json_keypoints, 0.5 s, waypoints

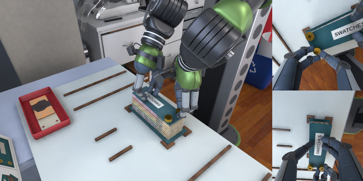R 463 117 100, 0 0 -100, -98 -18 0, 20, tips 0 -19 146, 12 18 147, -12 18 146. L 432 222 95, 1 1 -100, -47 -88 -2, 3, tips 0 13 145, 12 -16 147, -12 2 141. Base. Camera 749 465 446, -46 -66 -60, -81 59 -3
{"right": {"points": [462.6, 117.2, 220.1, 482.6, 120.9, 100.1, 443.4, 113.8, 100.0], "thumb": [0.0, -19.0, 145.8], "index": [11.5, 17.7, 146.7], "middle": [-11.5, 18.0, 146.1]}, "left": {"points": [430.5, 220.8, 214.6, 426.3, 212.1, 94.4, 437.1, 232.2, 94.7], "thumb": [0.0, 12.6, 144.6], "index": [11.5, -16.1, 146.9], "middle": [-11.5, 1.5, 140.8]}, "base": [0.0, 0.0, 0.000]}

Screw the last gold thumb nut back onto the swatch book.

{"right": {"points": [462.7, 117.6, 220.0, 482.7, 121.3, 100.0, 443.4, 114.1, 99.9], "thumb": [0.0, -19.5, 145.8], "index": [11.5, 18.1, 147.1], "middle": [-11.5, 18.4, 146.2]}, "left": {"points": [430.6, 221.6, 214.3, 421.2, 203.6, 94.0, 442.3, 242.6, 94.7], "thumb": [0.0, 22.5, 145.7], "index": [11.5, -21.7, 146.8], "middle": [-11.5, -17.7, 145.4]}}
